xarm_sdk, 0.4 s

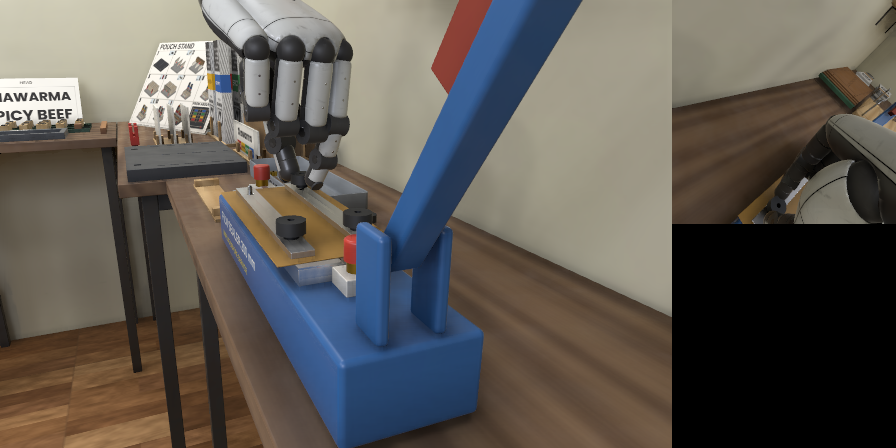R 574 -27 103, 1 1 -100, 39 -92 0, 6, tips 21 47 176, 22 85 178, 9 64 89, -14 61 79, -31 60 72. Base. Camera 411 -507 205, 37 88 -31, 92 -39 0
arm.set_servo_cartesian([574.2, -27.1, 103.0, 180.0, -0.8, 23.0])
arm.set_gripper_position(35)
arm.move_thumb(21.5, 47.5, 176.1)
arm.move_index(22.1, 84.8, 178.3)
arm.move_middle(9.5, 63.9, 89.0)
arm.move_ring(-14.0, 60.9, 79.2)
arm.move_little(-31.2, 59.8, 71.9)
base.move(0.0, 0.0, 0.0)

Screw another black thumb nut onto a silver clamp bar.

arm.set_servo_cartesian([575.0, -25.7, 101.0, 180.0, -0.1, 4.8])
arm.set_gripper_position(0)
arm.move_thumb(24.3, 56.2, 173.6)
arm.move_index(24.1, 74.1, 175.5)
arm.move_middle(9.4, 63.5, 89.2)
arm.move_ring(-14.2, 61.2, 78.8)
arm.move_little(-30.6, 59.8, 71.9)
